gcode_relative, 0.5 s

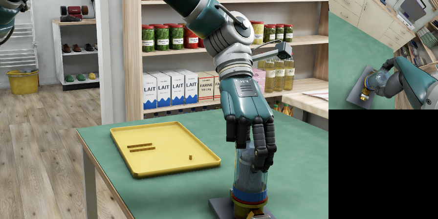R 376 -658 137, 0 -1 -100, -47 -88 0, 50, tips 16 11 124, 24 76 126, 6 76 125, -10 43 56, -22 42 51. Base. Camera -122 -1050 411, 59 75 -29, 79 -62 0

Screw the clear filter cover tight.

G91 G1 X-0.9 Y1.0 Z-1.1 A0.2 B0.0 C-31.4 S35.0
